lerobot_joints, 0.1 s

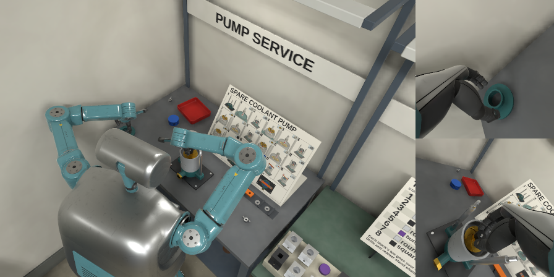R joints 130 16 -101 115 -105 79 -82, 480 4 158, 0 0 -100, 100 9 0, 20, tips 15 26 124, 24 62 126, 6 62 126. L joints 106 63 -100 111 57 -103 120, 513 409 51, 0 0 -100, -27 -96 0, 66, tips 15 -6 124, 23 -87 125, 6 -87 125. Torso joints 200. Base. Camera -255 -453 1240, 58 30 -76, 48 -88 3
{"right_j1.pos": 130.2, "right_j2.pos": 15.6, "right_j3.pos": -101.5, "right_j4.pos": 115.0, "right_j5.pos": -105.5, "right_j6.pos": 78.6, "right_j7.pos": -82.5, "right_grip.pos": 21, "right_thumb_x.pos": 15.1, "right_thumb_y.pos": 26.3, "right_thumb_z.pos": 124.4, "right_index_x.pos": 24.1, "right_index_y.pos": 61.7, "right_index_z.pos": 126.0, "right_middle_x.pos": 6.4, "right_middle_y.pos": 61.8, "right_middle_z.pos": 125.9, "left_j1.pos": 105.9, "left_j2.pos": 63.2, "left_j3.pos": -99.6, "left_j4.pos": 111.0, "left_j5.pos": 56.9, "left_j6.pos": -102.5, "left_j7.pos": 120.4, "left_grip.pos": 69, "left_thumb_x.pos": 15.3, "left_thumb_y.pos": -6.5, "left_thumb_z.pos": 124.4, "left_index_x.pos": 23.4, "left_index_y.pos": -87.5, "left_index_z.pos": 125.4, "left_middle_x.pos": 6.3, "left_middle_y.pos": -87.2, "left_middle_z.pos": 125.1, "t1.pos": 200.4, "forward.pos": 0.0, "left.pos": 0.0, "turn_left.pos": 0.0}

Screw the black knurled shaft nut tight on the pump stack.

{"right_j1.pos": 130.2, "right_j2.pos": 15.6, "right_j3.pos": -101.5, "right_j4.pos": 115.1, "right_j5.pos": -105.4, "right_j6.pos": 78.6, "right_j7.pos": -82.4, "right_grip.pos": 1, "right_thumb_x.pos": 19.0, "right_thumb_y.pos": 62.7, "right_thumb_z.pos": 110.1, "right_index_x.pos": 21.1, "right_index_y.pos": 44.9, "right_index_z.pos": 119.0, "right_middle_x.pos": 5.0, "right_middle_y.pos": 46.3, "right_middle_z.pos": 117.6, "left_j1.pos": 105.9, "left_j2.pos": 63.3, "left_j3.pos": -99.6, "left_j4.pos": 111.0, "left_j5.pos": 56.9, "left_j6.pos": -102.5, "left_j7.pos": 120.4, "left_grip.pos": 69, "left_thumb_x.pos": 15.5, "left_thumb_y.pos": -6.1, "left_thumb_z.pos": 124.4, "left_index_x.pos": 23.4, "left_index_y.pos": -87.0, "left_index_z.pos": 125.4, "left_middle_x.pos": 6.3, "left_middle_y.pos": -87.0, "left_middle_z.pos": 125.1, "t1.pos": 200.4, "forward.pos": 0.1, "left.pos": 0.1, "turn_left.pos": 0.0}
